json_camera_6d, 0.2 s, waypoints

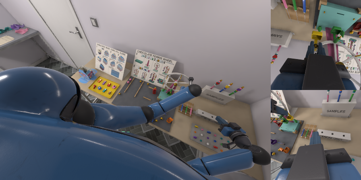R 553 192 600, 10 -41 91, 99 10 -6, 0. L 395 20 747, 23 8 97, -90 -38 24, 16. Base. Camera 823, 0 -55 -84
{"right": {"position": [0.553, 0.192, 0.600], "rotation": [0.062, -0.906, -0.419, 0.993, 0.096, -0.062], "gripper": 0.000}, "left": {"position": [0.395, 0.020, 0.747], "rotation": [-0.385, 0.923, 0.016, -0.895, -0.377, 0.238], "gripper": 0.016}, "base": [0.000, 0.000, 0.000]}

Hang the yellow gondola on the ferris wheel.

{"right": {"position": [0.553, 0.192, 0.600], "rotation": [0.062, -0.906, -0.419, 0.993, 0.096, -0.062], "gripper": 0.034}, "left": {"position": [0.395, 0.021, 0.746], "rotation": [-0.385, 0.923, 0.016, -0.895, -0.377, 0.238], "gripper": 0.033}, "base": [0.000, 0.000, 0.000]}
